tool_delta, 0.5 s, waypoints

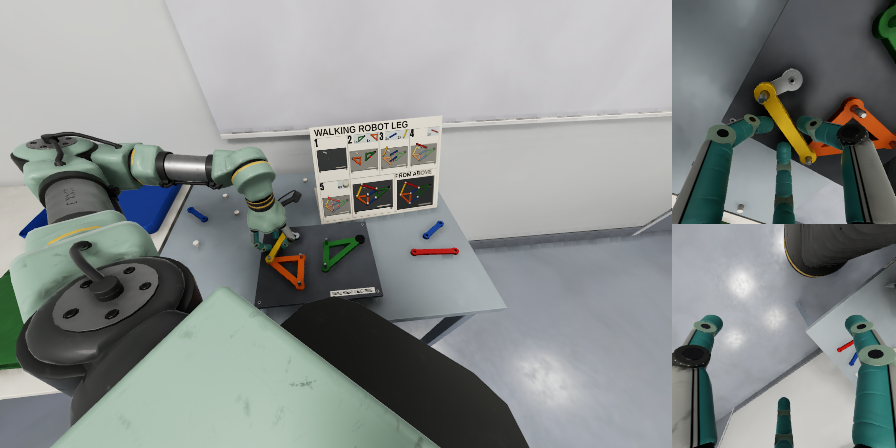R 450 232 60, 0 100 0, -39 0 92, 142, tips 0 -82 147, 71 41 147, -71 41 147. L -167 505 363, 0 100 0, 95 0 -32, 31, tips 0 25 146, 20 -11 146, -19 -11 146. Base. Head 33 50. Camera 581, 0 76 65, 100 0 0

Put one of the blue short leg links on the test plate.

R500500500 L502487472500500496504t500500500i501499501m498499501 B500500500
